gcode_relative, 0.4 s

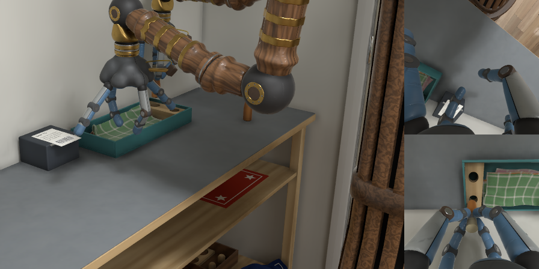R 854 -137 150, 9 1 -100, 60 80 6, 17, tips 0 -17 179, 17 0 178, 0 20 179, -19 0 179. L 548 263 159, 0 0 -100, -100 7 0, 50, tips 0 35 179, 146 0 157, 0 -35 179, -145 0 158. Base. Camera -531 1216 700, 61 -70 -37, -75 -67 3

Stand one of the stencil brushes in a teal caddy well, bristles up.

T1 G91 G1 X1.8 Y3.3 Z-3.8 A0.0 B0.0 C0.0 S2.0
T2 G91 G1 X-0.4 Y-0.4 Z0.3 A0.0 B0.0 C0.0 S50.3
